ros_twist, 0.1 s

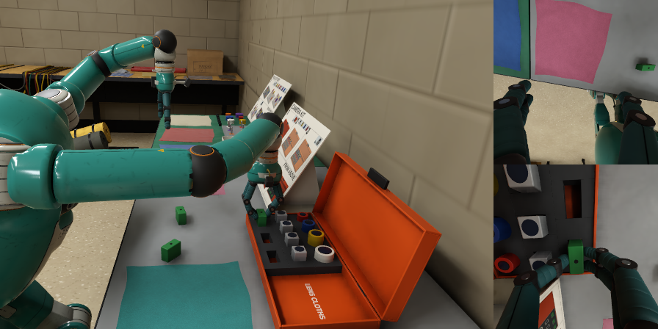R 622 -26 56, -1 -1 -100, -99 13 1, 18, tips 0 -17 145, 12 18 146, -12 18 146. L 401 328 231, -1 0 -100, 0 -100 0, 126, tips 0 75 145, 12 -74 147, -12 -74 147. Base. Camera 314 -893 518, 27 90 -34, 96 -27 5

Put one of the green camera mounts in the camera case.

right_twist: {linear: {x: 0.001, y: 0.000, z: -0.016}, angular: {x: 0.00, y: 0.00, z: 0.00}}
right_gripper: {position: 0.003}
right_thumb: {thumb_x: 0.000, thumb_y: 0.000, thumb_z: 0.000}
right_index: {index_x: 0.000, index_y: 0.000, index_z: 0.000}
right_middle: {middle_x: 0.000, middle_y: 0.000, middle_z: 0.000}
left_twist: {linear: {x: 0.000, y: 0.000, z: 0.000}, angular: {x: 0.00, y: 0.00, z: 0.00}}
left_gripper: {position: 0.126}
left_thumb: {thumb_x: 0.000, thumb_y: 0.000, thumb_z: 0.000}
left_index: {index_x: 0.000, index_y: 0.000, index_z: 0.000}
left_middle: {middle_x: 0.000, middle_y: 0.000, middle_z: 0.000}
cmd_vel: {linear: {x: 0.000, y: 0.000}, angular: {z: 0.00}}
